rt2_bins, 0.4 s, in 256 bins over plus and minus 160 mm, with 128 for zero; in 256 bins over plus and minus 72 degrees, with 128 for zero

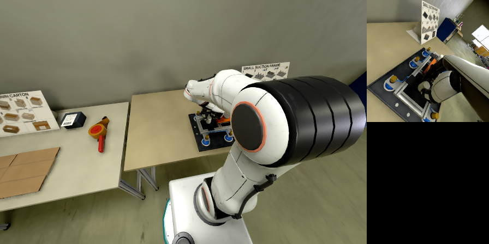R 495 -118 136, 2 1 -100, 19 -98 0, 23, tips 22 44 176, 34 89 178, 9 89 178, -14 58 83, -30 58 75. Base. Camera 16 142 725, 62 -12 -78, -19 -98 0

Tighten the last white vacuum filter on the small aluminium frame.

0 129 128 128 127 128 47 239 128 128 128 128 128 128 128 129 129 128 129 127 127 129 126 128 128 128
